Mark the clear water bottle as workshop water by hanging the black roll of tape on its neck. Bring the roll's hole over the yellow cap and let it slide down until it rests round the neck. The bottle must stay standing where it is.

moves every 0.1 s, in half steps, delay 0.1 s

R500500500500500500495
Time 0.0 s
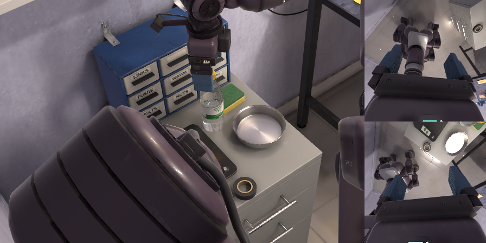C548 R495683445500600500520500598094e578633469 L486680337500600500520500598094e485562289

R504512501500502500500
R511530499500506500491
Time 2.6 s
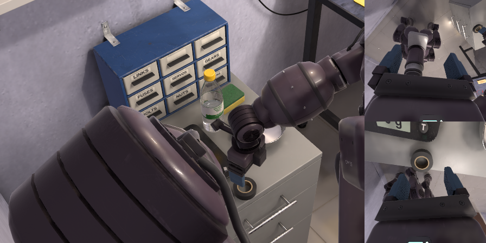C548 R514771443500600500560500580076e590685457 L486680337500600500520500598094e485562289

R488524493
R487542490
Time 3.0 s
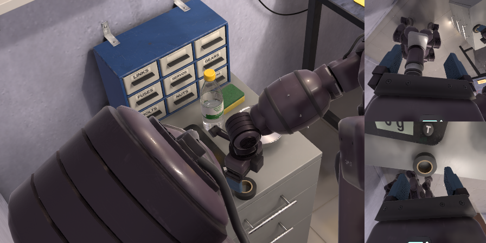C548 R512777442500600500560500580076e588689455 L486680337500600500520500598094e485562289

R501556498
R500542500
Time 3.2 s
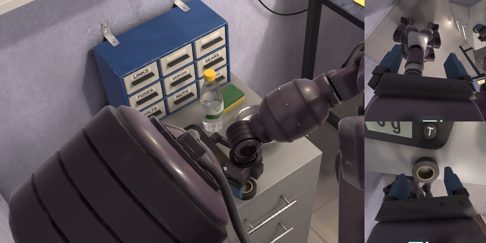C548 R512783441500600500560500580076e587694453 L486680337500600500520500598094e485562289

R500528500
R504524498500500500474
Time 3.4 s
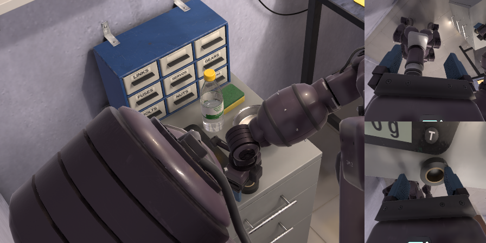C548 R511786442500600501560499580076e586696451 L487680337500600500520500598094e485562289

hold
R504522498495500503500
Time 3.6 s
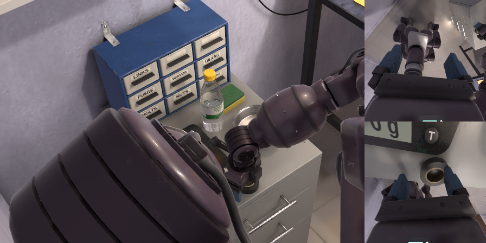C548 R511786442501600503560497580075e585697451 L487680337500600500520500598094e485562289

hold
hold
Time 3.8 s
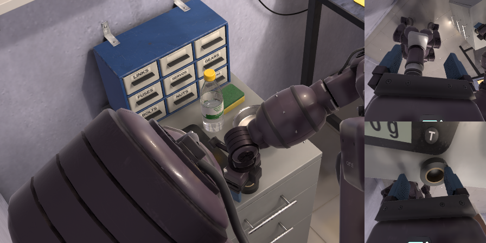C548 R512786442502600503560496580070e585697451 L486680337500600500520500598094e485562289

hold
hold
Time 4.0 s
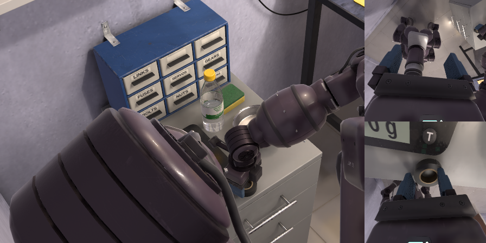C548 R512786442502600503560497580050e585696451 L487680337500600500520500598094e485562289

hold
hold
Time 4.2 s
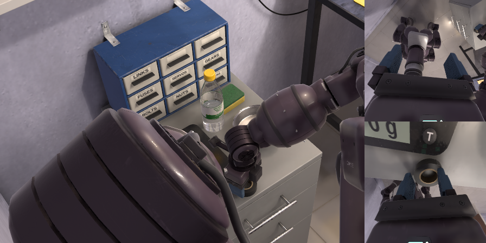C548 R512786442502600503560497580050e585696451 L487680337500600500520500598094e485562289

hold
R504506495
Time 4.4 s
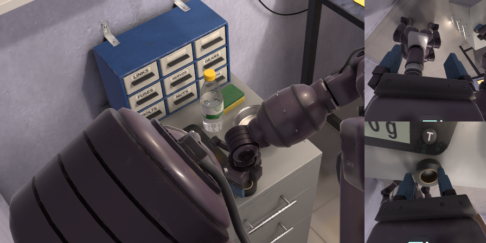C548 R512786442502600503560497580050e585696451 L487680337500600500520500598094e485562289

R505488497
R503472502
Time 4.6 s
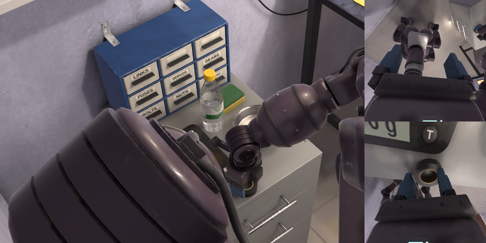C548 R512786442501600502560498580050e586696451 L486680337500600500520500598094e485562289

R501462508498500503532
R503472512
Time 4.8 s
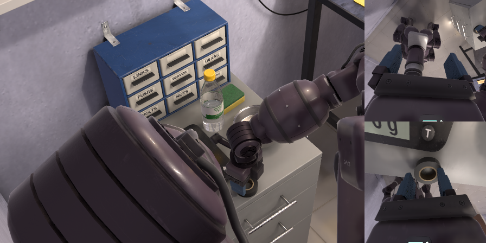C548 R512781442500600501560500580050e588693453 L486680337500600500520500598094e485562289

R503486515
R501494511
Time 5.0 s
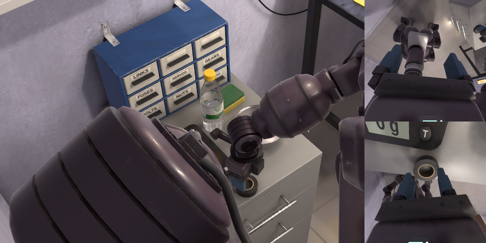C548 R513780444500600500560500580058e588692453 L486680337500600500520500598094e485562289

hold
hold
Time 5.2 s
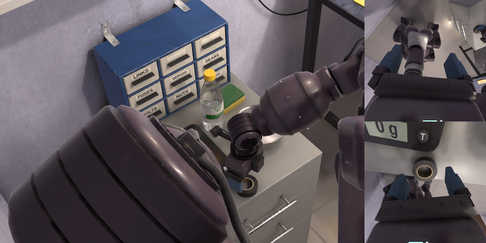C548 R513779445499600500560500580082e588691454 L486680337500600500520500598094e485562289

hold
hold
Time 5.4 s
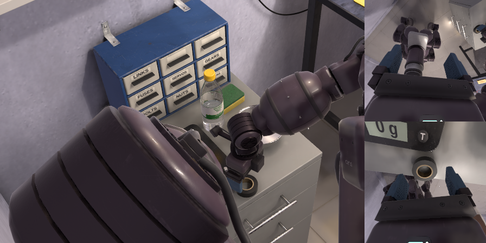C548 R513779445499600500560500580082e588691454 L486680337500600500520500598094e485562289

hold
R503516492
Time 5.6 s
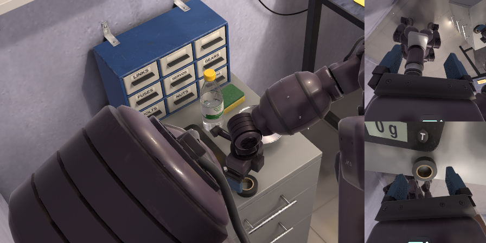C548 R513779445499600500560500580082e588691454 L486680337500600500520500598094e485562289

R504532488
R503542490
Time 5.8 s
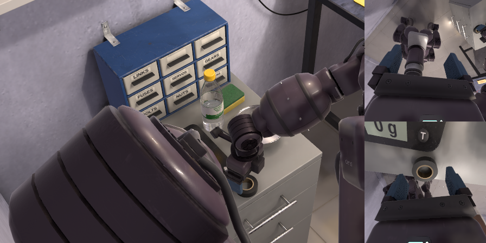C548 R513782443500600500560500580082e588693453 L486680337500600500520500598094e485562289

R498540499
R500532500
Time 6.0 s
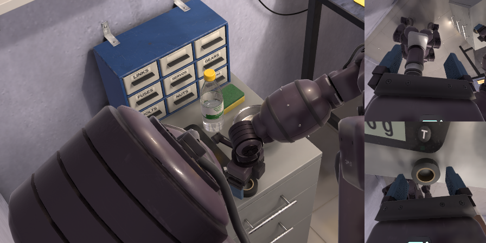C548 R513785443500600500560500580082e588694452 L486680337500600500520500598094e485562289

R500520500
hold
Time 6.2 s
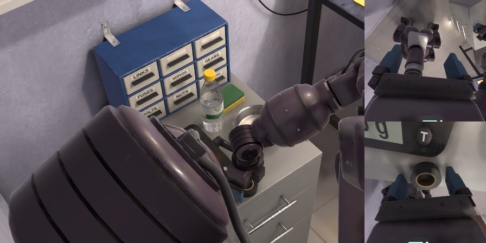C548 R513789443500600500560500580082e587697450 L486680337500600500520500598094e485562289

hold
hold
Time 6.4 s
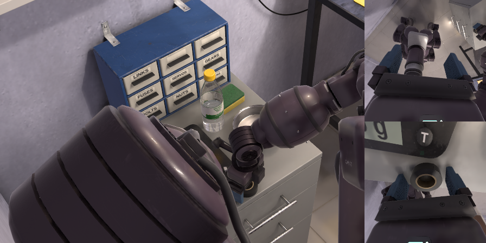C548 R513789443500600500560500580082e587697450 L486680337500600500520500598094e485562289

R500500500501500498468
hold
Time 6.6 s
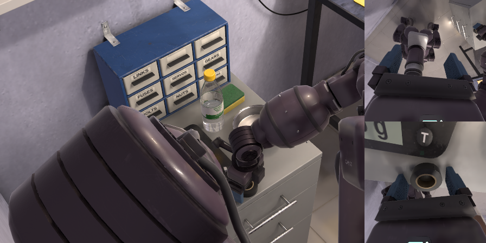C548 R513789443500600500560500580082e587697450 L486680337500600500520500598094e485562289

hold
hold
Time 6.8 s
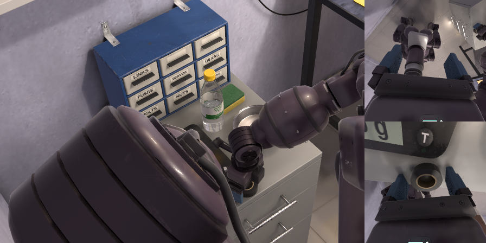C548 R513789443500600501560499580082e586697450 L486680337500600500520500598094e485562289

hold
hold
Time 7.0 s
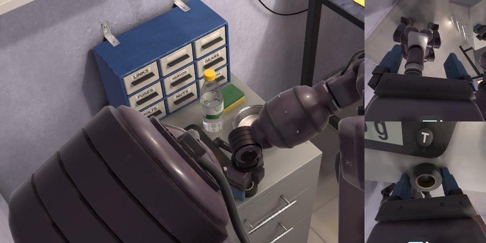C548 R513789443500600501560499580061e586697450 L486680337500600500520500598094e485562289

hold
hold
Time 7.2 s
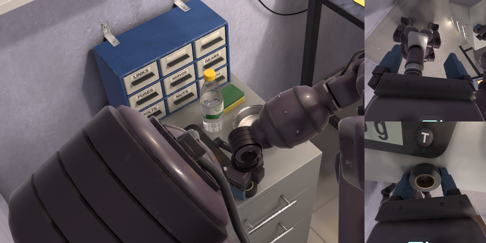C548 R513789443500600501560499580060e586697450 L486680337500600500520500598094e485562289

hold
hold
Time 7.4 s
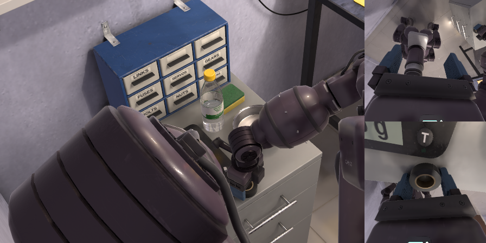C548 R513789443500600501560499580060e586697450 L486680337500600500520500598094e485562289

R502480501
R502458501
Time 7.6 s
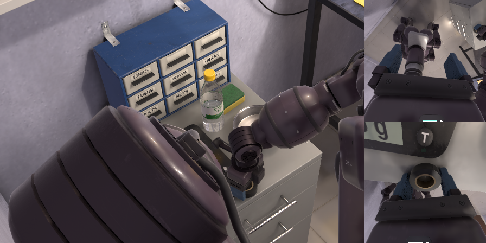C548 R513789443500600500560499580060e586697450 L486680337500600500520500598094e485562289

R500432500
R500416497
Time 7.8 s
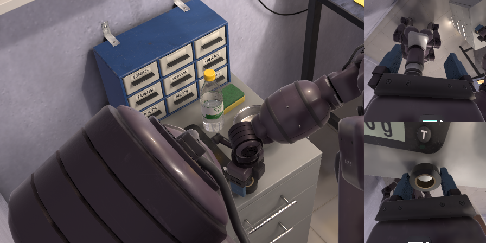C548 R513781443500600501560499580060e588692453 L486680337500600500520500598094e485562289

R500404500
R498400503
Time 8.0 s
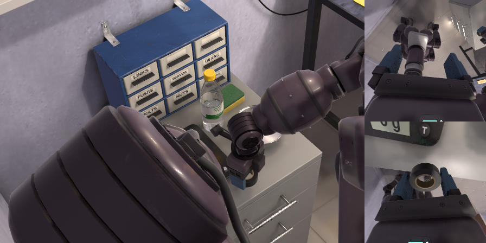C548 R513771443500600501560499580060e590686456 L486680337500600500520500598094e485562289

R499396507
R497392510
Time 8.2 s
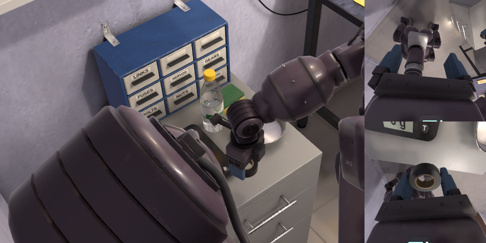C548 R513763443500600501560499580060e590683458 L486680337500600500520500598094e485562289

R495390516
R491388521497500500500
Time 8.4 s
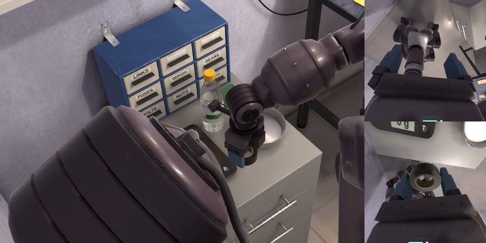C548 R513751444500600501560499580060e591675461 L486680337500600500520500598094e485562289

R491394531
R489400543
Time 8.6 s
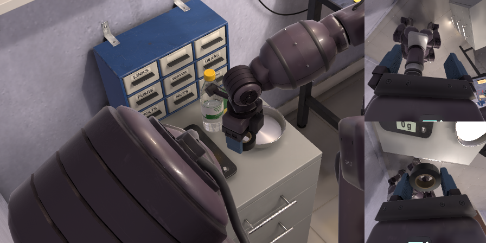C548 R512737448500600500560500580060e591661465 L486680337500600500520500598094e485562289

R485410557
R478420569
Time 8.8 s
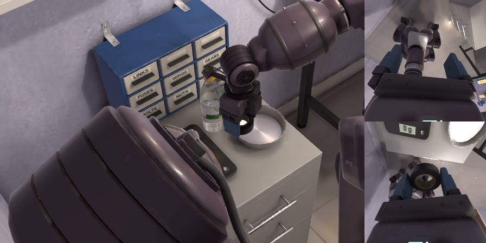C548 R511730452500600500560501580060e592657465 L486680337500600500520500598094e485562289

R473434578
R470446586
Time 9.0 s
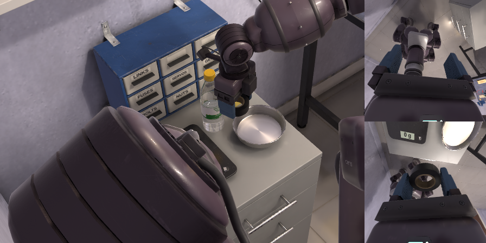C548 R508722459500600499560501580060e591650466 L486680337500600500520500598094e485562289

R468458592
R467466593
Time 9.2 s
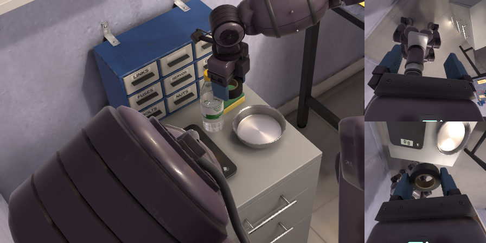C548 R505716468500600499560501580060e589647467 L486680337500600500520500598094e485562289

R468476598
R472482600
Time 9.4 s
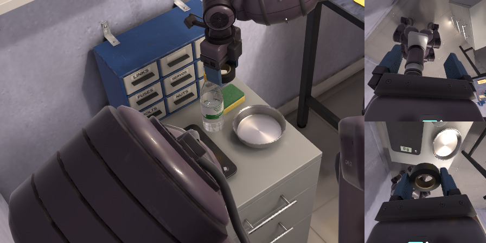C548 R501713481500600499560501580060e584646468 L486680337500600500520500598094e485562289

R471490592
R472496577
